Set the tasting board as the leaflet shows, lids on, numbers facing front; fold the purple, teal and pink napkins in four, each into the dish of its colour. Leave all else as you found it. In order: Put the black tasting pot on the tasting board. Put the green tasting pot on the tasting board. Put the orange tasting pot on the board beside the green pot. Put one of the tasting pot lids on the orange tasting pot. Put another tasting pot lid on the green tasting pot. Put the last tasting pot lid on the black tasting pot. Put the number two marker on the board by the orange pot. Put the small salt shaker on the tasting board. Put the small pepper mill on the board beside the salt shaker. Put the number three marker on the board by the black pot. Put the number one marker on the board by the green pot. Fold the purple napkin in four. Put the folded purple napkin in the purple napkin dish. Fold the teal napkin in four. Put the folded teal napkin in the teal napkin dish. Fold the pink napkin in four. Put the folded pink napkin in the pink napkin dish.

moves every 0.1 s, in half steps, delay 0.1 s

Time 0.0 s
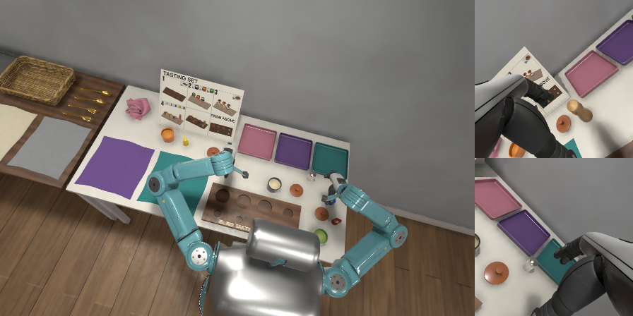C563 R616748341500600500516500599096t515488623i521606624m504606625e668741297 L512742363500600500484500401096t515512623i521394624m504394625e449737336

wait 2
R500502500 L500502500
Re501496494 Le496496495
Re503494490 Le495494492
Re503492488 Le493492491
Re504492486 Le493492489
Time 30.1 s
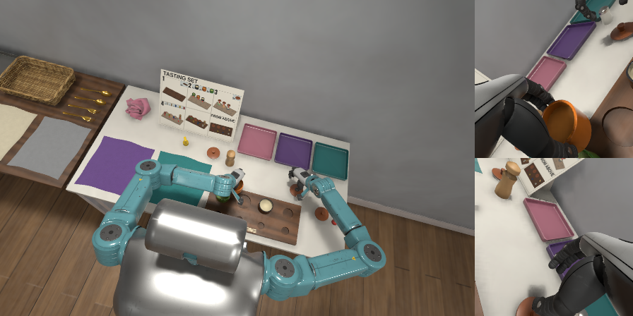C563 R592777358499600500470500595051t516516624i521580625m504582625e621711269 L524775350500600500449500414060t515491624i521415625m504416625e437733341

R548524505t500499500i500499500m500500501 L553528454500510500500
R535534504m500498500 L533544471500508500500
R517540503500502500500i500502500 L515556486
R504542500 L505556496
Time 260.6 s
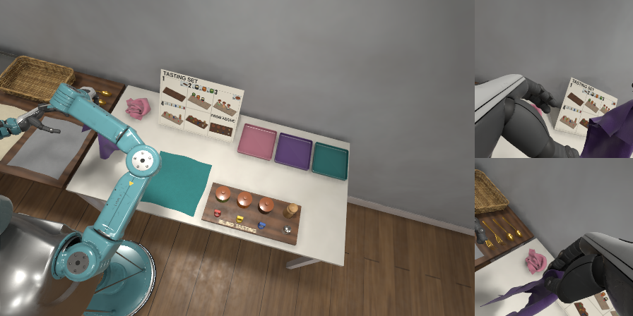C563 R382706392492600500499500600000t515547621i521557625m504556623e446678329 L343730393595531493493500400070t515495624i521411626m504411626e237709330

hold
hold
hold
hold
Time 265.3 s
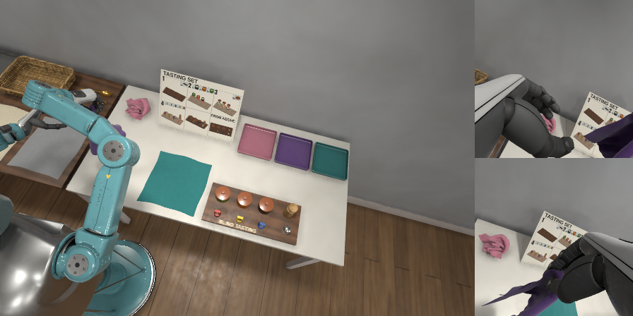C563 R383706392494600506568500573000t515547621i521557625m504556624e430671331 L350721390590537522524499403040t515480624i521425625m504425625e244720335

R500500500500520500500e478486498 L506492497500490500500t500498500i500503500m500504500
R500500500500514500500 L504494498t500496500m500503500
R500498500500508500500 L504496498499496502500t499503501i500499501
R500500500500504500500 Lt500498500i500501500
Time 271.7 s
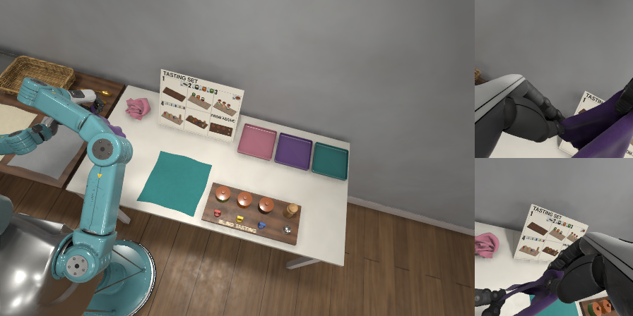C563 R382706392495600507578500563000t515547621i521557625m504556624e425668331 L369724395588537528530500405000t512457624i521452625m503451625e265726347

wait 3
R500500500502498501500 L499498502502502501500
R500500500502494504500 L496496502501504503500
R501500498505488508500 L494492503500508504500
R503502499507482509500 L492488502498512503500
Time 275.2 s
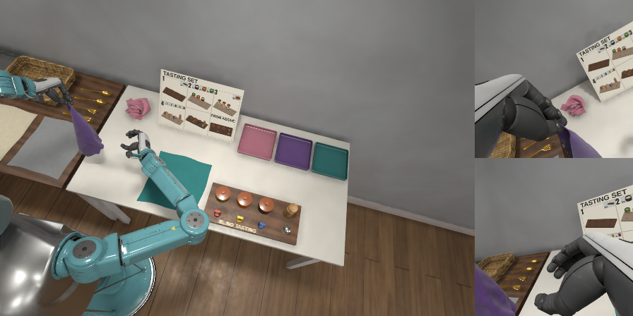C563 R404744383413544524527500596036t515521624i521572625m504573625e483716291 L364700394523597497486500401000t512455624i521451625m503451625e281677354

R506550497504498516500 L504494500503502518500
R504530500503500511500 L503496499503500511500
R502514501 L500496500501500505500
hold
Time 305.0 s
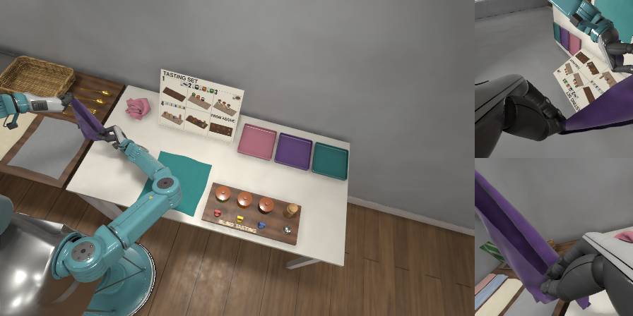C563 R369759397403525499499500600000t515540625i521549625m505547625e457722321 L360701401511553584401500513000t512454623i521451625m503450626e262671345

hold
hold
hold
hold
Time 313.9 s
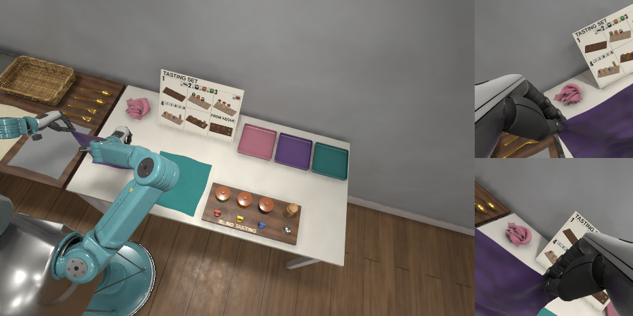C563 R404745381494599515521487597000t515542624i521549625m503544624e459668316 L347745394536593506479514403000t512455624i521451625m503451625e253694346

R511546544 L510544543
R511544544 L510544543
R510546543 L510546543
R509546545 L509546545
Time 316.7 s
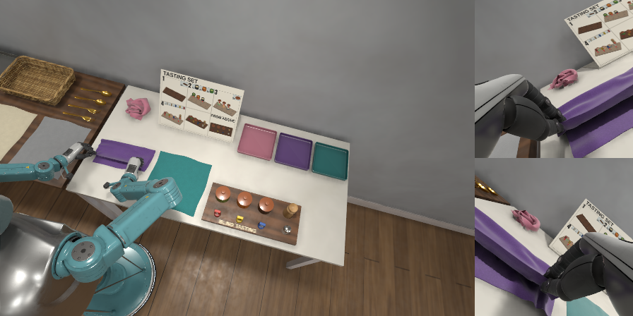C563 R404799382502588547519454587000t515541624i521549625m503544624e456725321 L347799394543583535481546414000t512455623i521451625m503451625e259743333

L499502497
hold
hold
hold
hold
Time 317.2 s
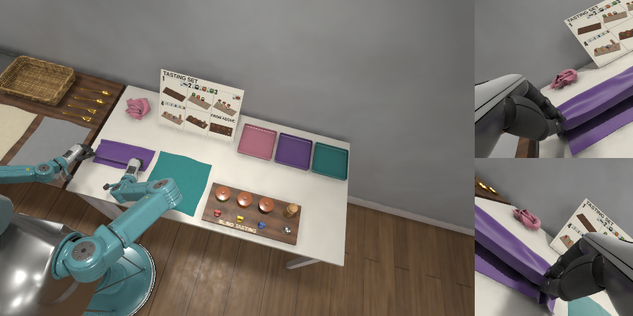C563 R404800381502588547519454587000t515541624i521549625m503544624e455726321 L347800394543583536481547414000t512454623i521451625m503451625e258744331

hold
hold
hold
hold
hold
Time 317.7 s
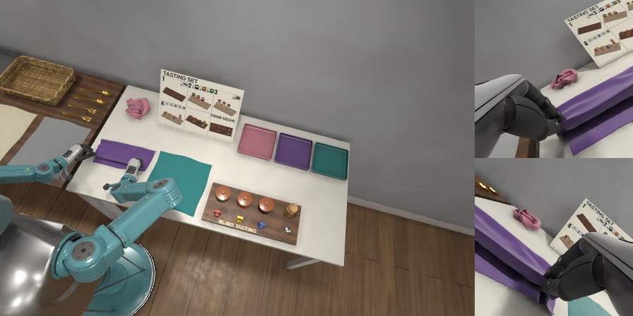C563 R404800381502588547519454587000t515541624i521549625m503544624e455726321 L347800394543583536481547414000t512454623i521451625m503451625e258744332

hold
hold
hold
hold
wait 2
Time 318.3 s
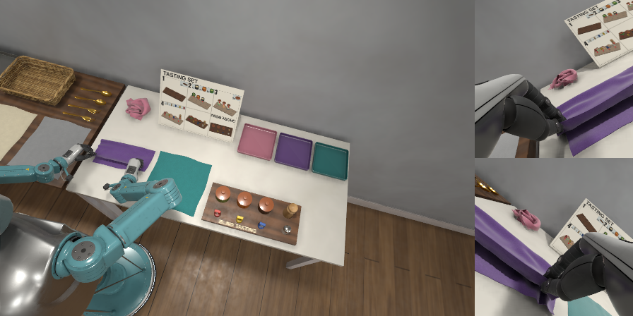C563 R404800381502588547519454587000t515541624i521549625m503544624e455726321 L347800394543583536481547414000t512454623i521451625m503450625e258744331

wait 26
R499502497 L499502495
R498504492 L496504491
R498504487 L496504486
R498504487 L496504486
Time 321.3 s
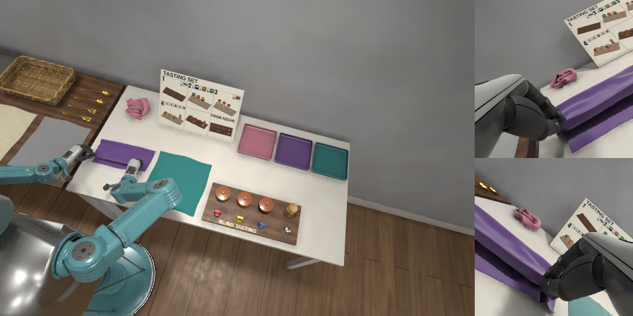C563 R404800380502588547519454587000t515541624i521549625m503544624e455727321 L346801393543583536481547414000t512454623i521451625m503450626e258744331

R500504488 L496506486
R499504490 L495506488
L498502492
R499502497
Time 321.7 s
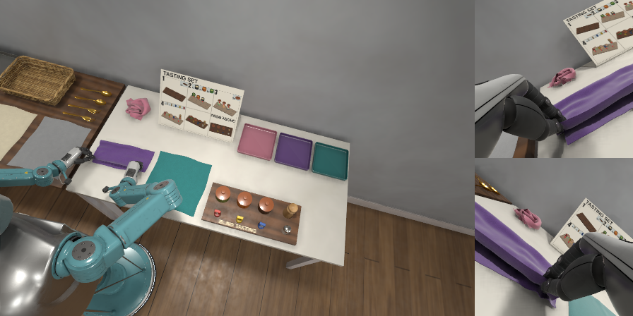C563 R403801378502588547519454587000t515541624i521549625m503544624e456728320 L346802390543583536481547414000t512454623i521451625m503450626e257745329

hold
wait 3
Rt503524489i498485493m502496497 Lt506479490i498516492m502508495
Rt501509496i499499499m501506500 Lt504495497i499503498m501498499
Rt500490500i500511500m500514501 Lt503512501i500489501m500490500
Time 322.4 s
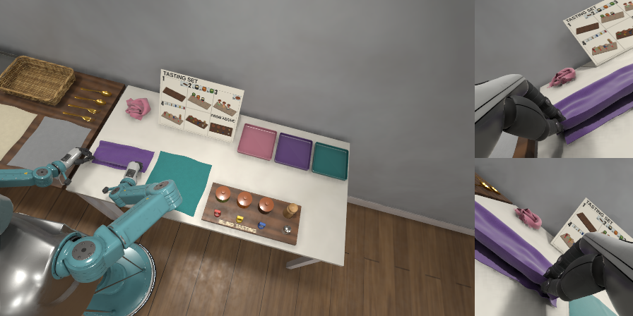C563 R403801378502588547519454587000t515541624i521549625m503544624e456728320 L346801389543583536481547414000t512454623i521451625m503450626e257745329

Rt500484501i500513500m500518502 Lt504517502i501485501m501485500
Rt500482500i500516499m500515500 Lt505521502i500481500m500485500
Rt500489500i500512500m500512501 Lt502515501m501490500
Rt500496500i500506500m500506500 Lt500506500i499495499m501496500
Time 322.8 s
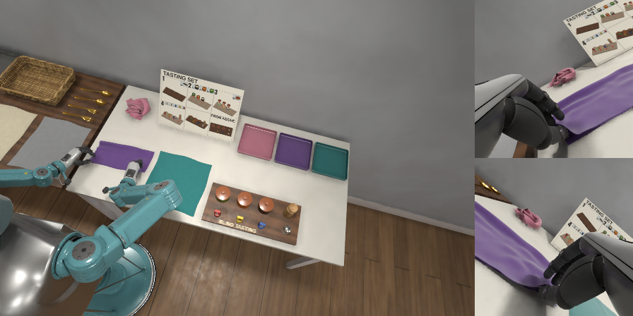C563 R403801378502588547519454587018t515529625i521562625m504561625e456728320 L346801389543583536481547414017t515468625i522437626m504436625e257745329

Rt499500500i500501500
Rt500501500i500499500 Li500501500
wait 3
R500500493 L497500494
R500500484 L495500485
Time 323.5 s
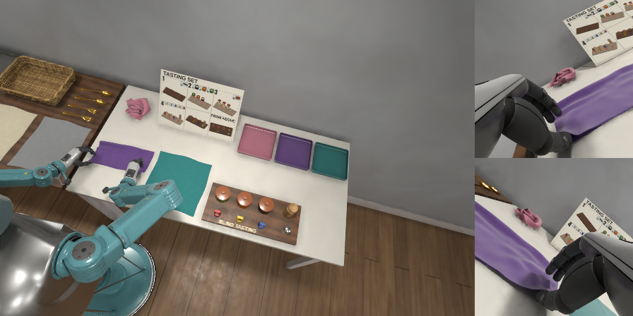C563 R403801378502588547519454587026t515526624i521567625m504567625e456728320 L346801389543583536481547414027t515474625i521432625m504432625e257745329

R498500476 L494500475
R498498471 L493502473
R498498468 L492500470e486496492
R499496469e513516482 L491496472
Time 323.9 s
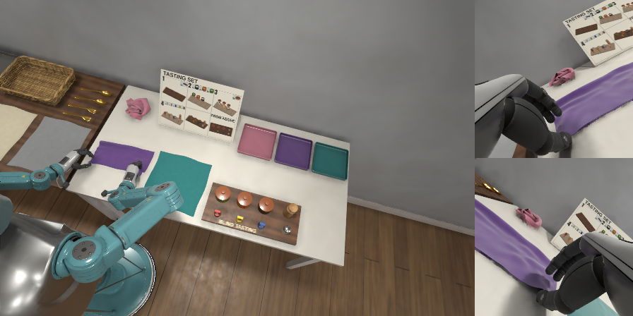C563 R403801373502588547519454587026t515526624i521567625m504567625e457729318 L344802385543583536481547414027t515474625i521432625m504432625e255745327

R498486476 L489486475
R497474482 L487474478
R496458491 L487458483
R496448495 L487446487
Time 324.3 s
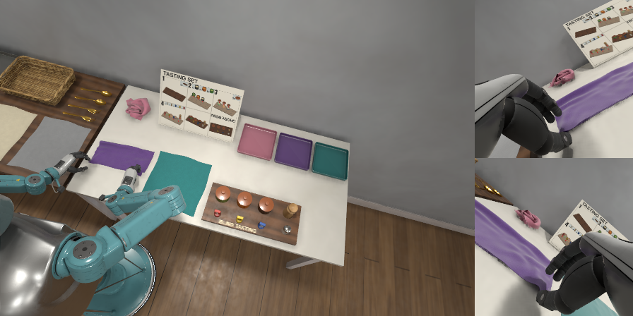C563 R403798368502588547519454587026t515526624i521567625m504567625e460730316 L342798380543583536481547414027t515474625i521432625m504432625e251743325

R495444497e511472504 L487444490
R497448498e509472505 L486448492
R497462498e505480503 L490462494
R498476499e503488502 L493476496
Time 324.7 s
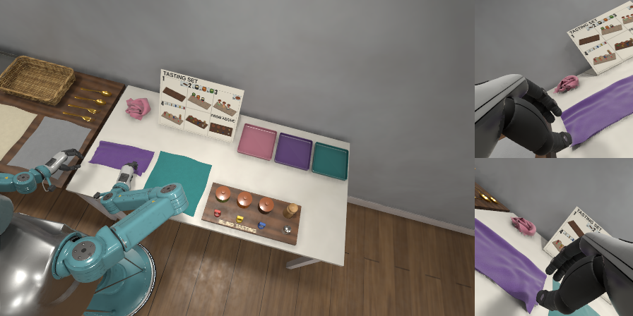C563 R402787367502588547519454587026t515526624i521567625m504567625e462725316 L339787377543583536481547414027t515474625i521432625m504432625e245737325

R500490500e502494501 L497488498
hold
hold
R500500500
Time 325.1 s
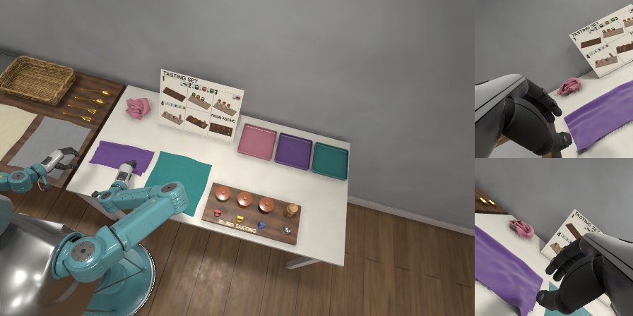C563 R402784366502588547519454587026t515526624i521567625m504567625e463723316 L338784377543583536481547414027t515474625i521432625m504432625e244735325

hold
R499500502500498500500
R498498503500496500500 L500496500499500502500
R496498507498492499500t500499500i500501500m500501500 L497490501
R493498512495486497500 L493484500498500503500
R490498517493478496500i500502500m500502500 L489478503497502505500
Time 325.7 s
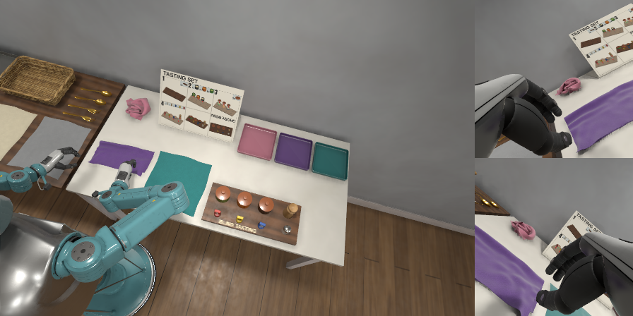C563 R401783367500588547516454587027t515526624i521567625m504568625e463722316 L338783377542583536481547414027t515474625i521432625m504432625e244735325

R488496521491472495500t500499500i500501500m500501500 L486472504497502505500
R484496523490470494500t500498500i500502500m500502500e510460506 L486468501497502505500
R485496526490468494500i500501500m500501500e505458508 L485466503498502508500
R483496525489468496500t500498500i500502500m500502500e502458508 L485466503498502508500
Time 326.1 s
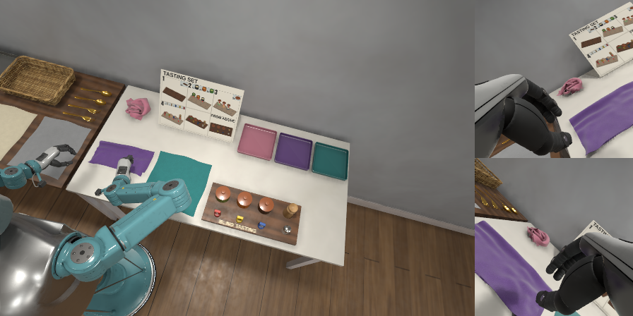C563 R398783371496591541498459591030t515525624i521569625m504569625e465716317 L335778377540585534478544413027t515474625i521432625m504432625e241730325

R486496524489468496500m500501500 L485466503496502507500
R484496523489468496500t500498500i500502500m500502500 L486468501496502507500
R485496526490468494500 L485466503496502507500
R485496526490468494500t500498500i500502500m500502500 L486466501496502507500
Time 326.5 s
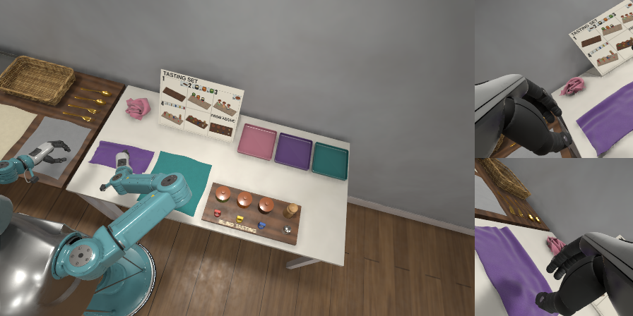C563 R395782376491594532475467591033t515523624i521571625m504571625e465708319 L332771377535588531475541412027t515474625i521432625m504432625e238724325

R483498525490466494500i500501500 L485466503498502508500
R481500524490466494500t500498500i500502500m500502500 L486464504498502508500e490468501
R483504525490468494500 L485464505499502506500e490466501
R483504525490468494500t500498500i500502500 L486462504497502505500
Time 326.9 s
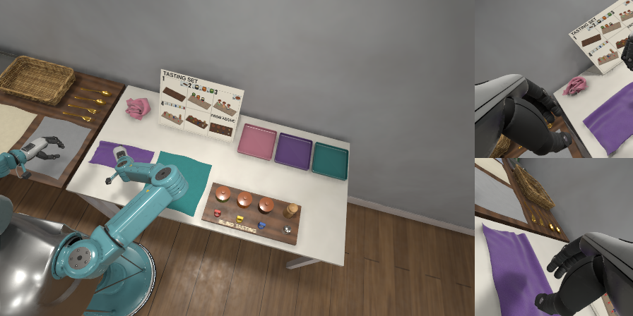C563 R391782381489597522452475584037t515521624i521573625m504573625e461700323 L329763378531591529471538412027t515474625i521432625m504432625e236718325

R484508523490468494500m500501500 L484462504497502505500
R482510522492468493500m500501500 L484458507499502506500t500503500i500497500m500497500
R482514522492466493500 L483454509500502504500
R483516520492466493500t501499500i500501500m500501500 L485450510500504504500t500505500i500495500m500495500
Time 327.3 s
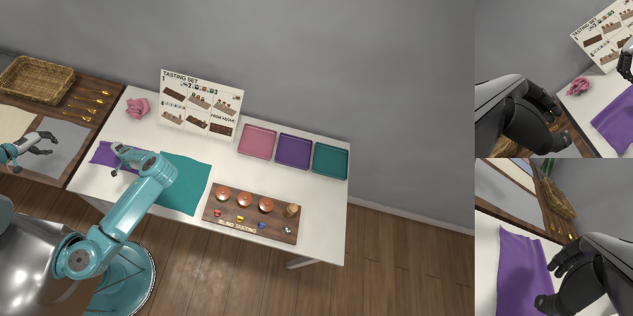C563 R387784386490599513432483572040t515519624i521575625m504574625e452694329 L325755379528592527468535412028t515475625i521432625m504432625e234711324

R483518520493468491500 L484450511501504505500i500497500
R483522518495468492500t500498500m500501500 L484450511t500504500i500496500m500496500
R483526518495466492500e452528518 L484450511502502504500
R485528517495466492500i500501500m500501500e459542515 L484450511502504504500t500504500i500496500m500496500
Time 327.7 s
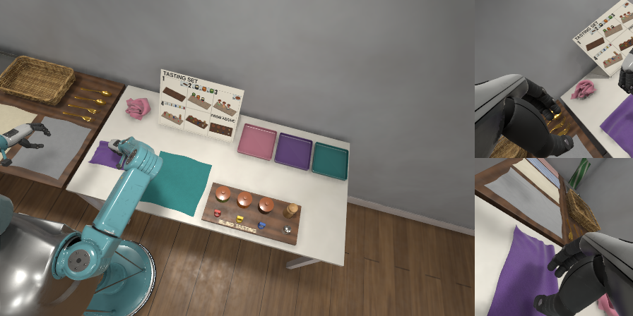C563 R384788390493600506416490554042t515519624i521575625m504575625e440693334 L322745381525593527465534413038t515479625i521427625m504427626e231706322

R484526519495468492500e455546513 L484452511501504505500
R486524515497472494500t500499500m500501500e462548510 L486456512t500504500i500496500m500496500
R487520511497476494500e466546506 L489462510501502503500
R490516508498482496500e473540503 L491472507t500503500
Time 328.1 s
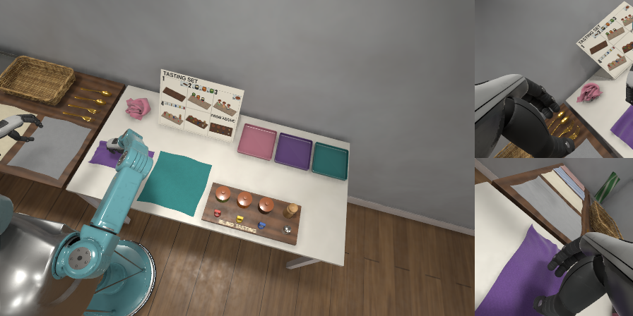C563 R381793393497600502405496532044t515517624i521576625m504576625e431703337 L318735383523593527462534414045t515483625i521423625m504423626e230702321

R494510506499488497500e484528500 L494480503
R498506503 L496490502
hold
R499502502500500500500
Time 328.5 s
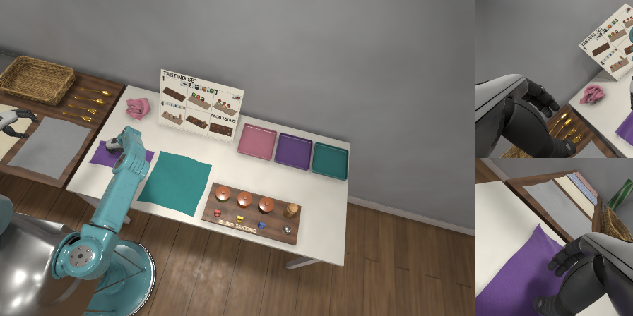C563 R380796394499600500403499523045t515517624i521576625m504577625e427709337 L317730384522594527461534414050t515486625i521421625m504421626e230701320

L500500500
hold
hold
R500506500
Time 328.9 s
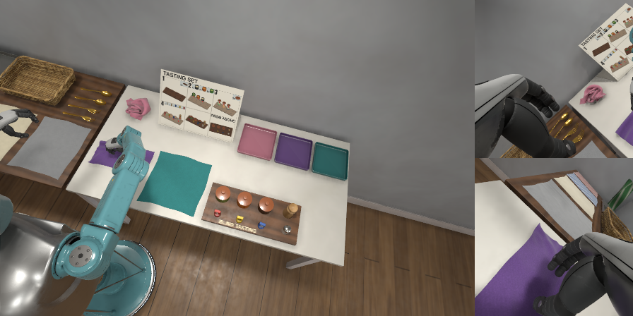C563 R379796395499600500403499523045t515517624i521576625m504577625e427709337 L317730384522594527461534414050t515486625i521421625m504421626e230701320

R500514500
R500524500e496528495
R502530501e497538494
R501528498e495536497
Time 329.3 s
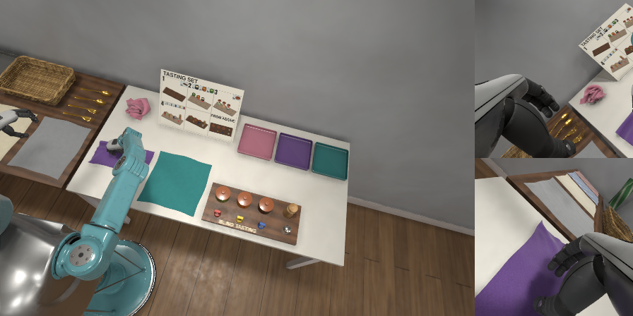C563 R379800395499600500403499523045t515517624i521576625m504577625e426712337 L317730384522594527462534414050t515486625i521421625m504421626e230700320

R500522500e494526494
R499516502e493520496
R500512500e497516498
R500506500
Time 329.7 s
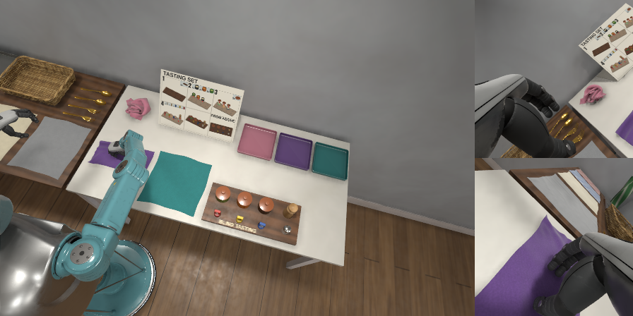C563 R380804395499600500403499523045t515517624i521576625m504577625e425719335 L317730384522594527462534414050t515486625i521421625m504421626e230700320

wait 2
Rt500502500i500498500m500499500
Rt501509499i500494499m500497499
Rt501515498i499491499m500495499
Rt501516497i499490498m500494499
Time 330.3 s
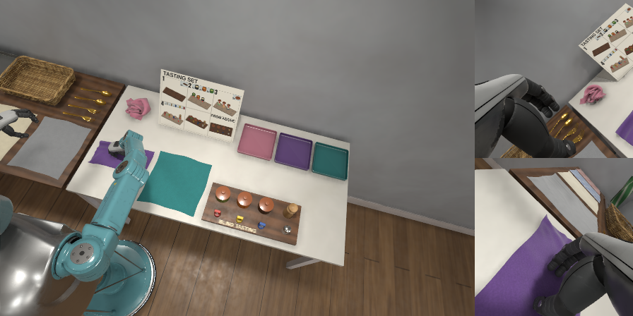C563 R380804395499600500403499523042t515518624i521575625m504576625e425719335 L317730384522594527462534414050t515486625i521421625m504421626e230701320

Rt501519496i499488498m500493499
Rt501512497m500494499
Rt500505500i500496500m500495500
Ri500498500m500496500
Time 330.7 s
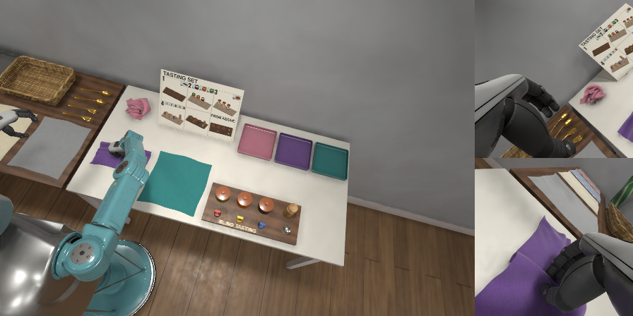C563 R380804395499600500403499523012t516538620i520561623m504568624e425720335 L317730384522594527462534414050t515486625i521421625m504421626e230701320

Rt499497502i501501501
Rt500500501i500498500m500497500
Rt500500501i500499500
Rt500505499i500495499m500496500
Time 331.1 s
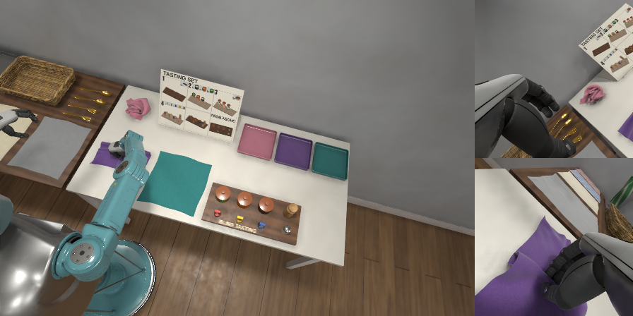C563 R380804395499600500403499523009t516538622i521560624m504564624e425720335 L317730384522594527462534414050t515486625i521421625m504421626e230701320

Rt500506498i500495499m500496500
Rt501513495i500491497m500494498
Rt501512495i500491497m500494498
Rt501513495i500490496m500495498
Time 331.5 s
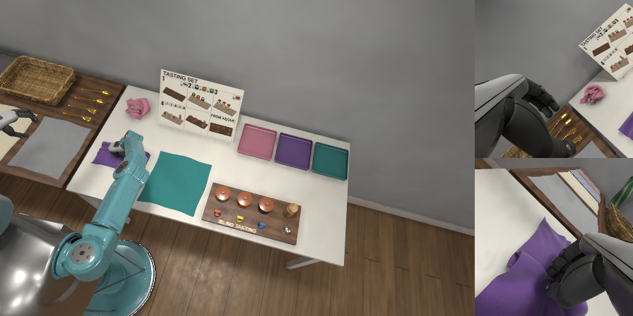C563 R380804395499600500403499523000t516543620i521557623m504559623e425719335 L317730384522594527462534414050t515486625i521421625m504421626e230701320

Ri499489496m501496499
Rt501513495
Ri499488495m500496499
Rt502514494i499487495m500495499
hold
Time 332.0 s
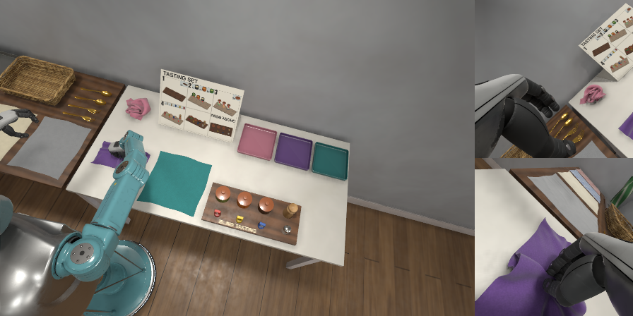C563 R380804395499600500403499523000t516544621i521557624m504556623e425719335 L317730384522594527462534414050t515486625i521421625m504421626e230701320

Rt502514494i499486495
Rt502515494m500497499
Ri500486495m500496499
Rt502516493i500485494
hold
Rt502517493i500484494m500495498
R500496500
R500490500
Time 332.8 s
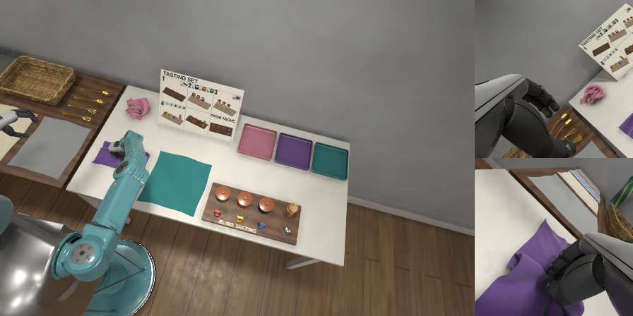C563 R379804395499600500403499523000t516544622i521556625m504553623e425719335 L317730384522594527462534414050t515486625i521421625m504421626e230701320

R500482500t502518492i499483493m501495498
R500478500e516486500
R500478500e516488500
R500478500i496484493e513488501
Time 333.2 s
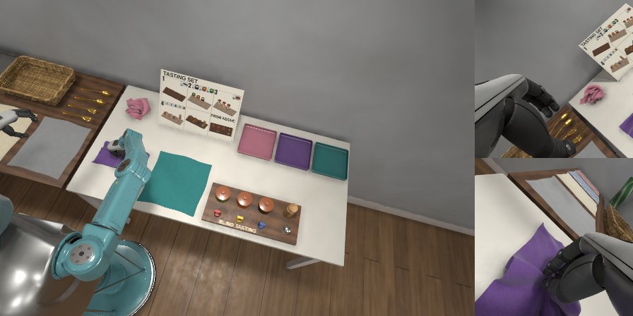C563 R379800394499600500403499523000t518544622i524555625m505552623e427717336 L317730384522594527461534414050t515486625i521421625m504421626e230700320

R502474501e514484504
R500470500e515480502
R498464499e518478501
R500456500e521472501
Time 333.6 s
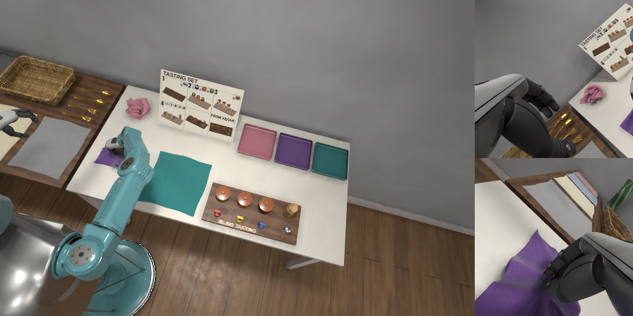C563 R379795394499600500403499523000t516544622i522556625m505552623e430713336 L317730384522594527462534414050t515486625i521421625m504421626e230701320

R500452500e518468501
R502450501e515466502
R500450500
R500452500
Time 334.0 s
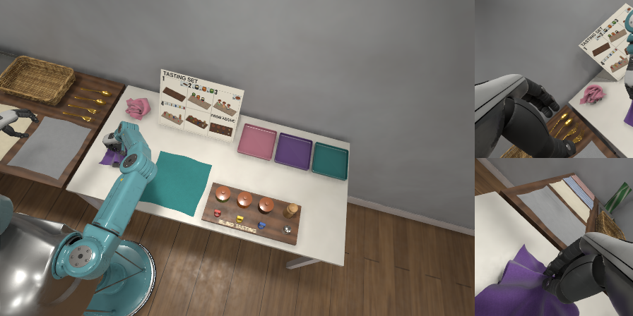C563 R380785395499600501403499523000t516544622i522556625m505552623e434706336 L317730384522594527461534414050t515486625i521421625m504421626e230701320

R500452500
R500452500
R500452500
R500452500
